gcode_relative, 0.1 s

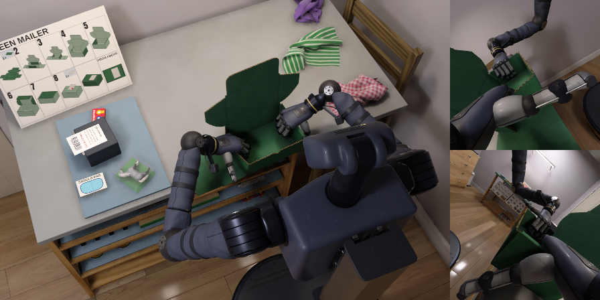R 472 -93 813, -2 34 -94, -13 93 34, 45, tips 88 -25 89, 20 37 110, 6 33 106, -9 34 105, -21 40 95. L 445 96 811, -6 -19 -98, -11 98 -18, 56, tips 122 -4 36, 20 -75 125, 9 -75 121, -12 -81 121, -33 -82 110. Base. Camera -342 435 2307, 48 -18 -86, -35 -94 0

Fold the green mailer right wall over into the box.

T1 G91 G1 X0.0 Y0.0 Z0.0 A0.1 B0.2 C0.1 S38.4
T1 M100 (thumb) 1.6 0.5 -2.4
T1 M100 (middle) 1.0 -1.2 -2.1
T2 G91 G1 X0.0 Y0.0 Z0.0 A0.0 B0.0 C0.0 S62.5
T2 M100 (index) 1.2 -2.9 0.8
